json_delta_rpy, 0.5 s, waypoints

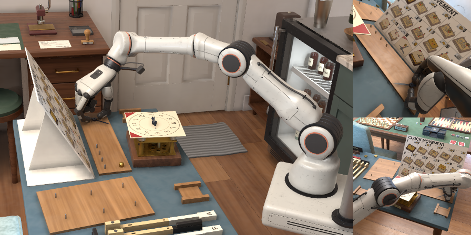R 826 22 6, 2 5 -100, 54 84 5, 13, tips 24 43 154, 24 91 157, 9 62 105, -14 57 94, -31 56 84. Base. Camera 70 1614 913, 25 -86 -45, -95 -31 7

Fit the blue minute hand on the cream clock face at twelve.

{"arm": {"position": {"x": -0.3, "y": 0.4, "z": -1.7}, "rotation": {"roll": 0.1, "pitch": 0.0, "yaw": 0.0}, "grip": 0.03, "thumb": {"thumb_x": 0.7, "thumb_y": 4.9, "thumb_z": -0.3}, "index": {"index_x": 1.0, "index_y": -9.5, "index_z": -0.7}, "middle": {"middle_x": -0.1, "middle_y": 0.4, "middle_z": 0.5}, "ring": {"ring_x": 0.0, "ring_y": 0.1, "ring_z": 0.2}, "little": {"little_x": 0.7, "little_y": 0.1, "little_z": -0.4}}}
